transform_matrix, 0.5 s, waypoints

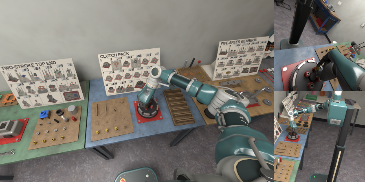R 466 -142 902, 0 -1 -100, -62 78 -1, 2, tips 14 34 124, 16 58 126, 6 44 74, -10 41 66, -21 39 60. Base. Head -11 53. Camera 127 -18 1527, 59 -11 -80, -19 -98 0
matrix: -0.785 -0.620 0.001 0.466 -0.620 0.785 -0.011 -0.142 0.006 -0.010 -1.000 0.902; gripper: 0.002; thumb: 0.014 0.034 0.124; index: 0.016 0.058 0.126; middle: 0.006 0.044 0.074; ring: -0.010 0.041 0.066; little: -0.021 0.039 0.060
base: 0.000 0.000 0.000
head: -0.192 0.924

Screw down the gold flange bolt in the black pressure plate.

matrix: -0.947 0.320 0.007 0.466 0.320 0.947 -0.007 -0.143 -0.009 -0.004 -1.000 0.901; gripper: 0.000; thumb: 0.016 0.045 0.121; index: 0.018 0.044 0.122; middle: 0.006 0.044 0.069; ring: -0.010 0.041 0.061; little: -0.020 0.039 0.055
